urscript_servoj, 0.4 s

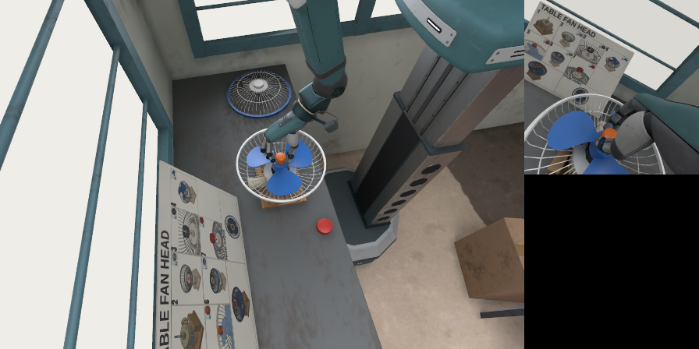R joints -12 73 127 -60 23, 420 108 163, 3 25 -97, 99 -10 1, 17, tips 21 29 124, 21 59 125, 4 64 125. Torso joints 980. Camera 520 509 779, -6 -50 -86, -98 18 -3
servoj([-0.2169, 1.2820, 2.2226, -1.0558, 0.4057])
rq_move(209)
set_thumb([0.021, 0.029, 0.124])
set_index([0.021, 0.059, 0.125])
set_middle([0.004, 0.064, 0.125])
set_torso([0.980])

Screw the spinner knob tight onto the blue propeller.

servoj([-0.1944, 1.3148, 2.2326, -1.1357, 0.5685])
rq_move(246)
set_thumb([0.019, 0.046, 0.118])
set_index([0.021, 0.050, 0.122])
set_middle([0.004, 0.056, 0.122])
